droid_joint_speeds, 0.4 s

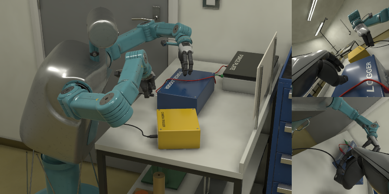R joints 135 50 -78 134 107 -64 7, 421 -82 99, 16 -3 -99, 17 99 0, 1, tips 18 35 106, 20 56 108, 7 45 63. L joints 125 56 -84 109 131 -41 -26, 553 79 142, 8 -50 -86, -28 82 -50, 24, tips 15 -27 124, 21 -66 125, 4 -66 125. Torso joints 70. Base. Camera 635 -1797 929, -12 89 -43, 99 13 -2

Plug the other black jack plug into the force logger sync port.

[0.00, -0.14, -0.11, 0.28, -0.34, 0.13, 0.55, 1.00, 0.000, 0.000, 0.000, -0.001, 0.000, 0.000, 0.000, 0.000, 0.000, 0.00, 0.00, 0.00, 0.00, 0.00, 0.00, 0.00, 0.75, 0.000, 0.000, 0.000, 0.000, 0.000, 0.000, 0.000, 0.000, 0.000, 0.000, 0.000, 0.000, 0.000]
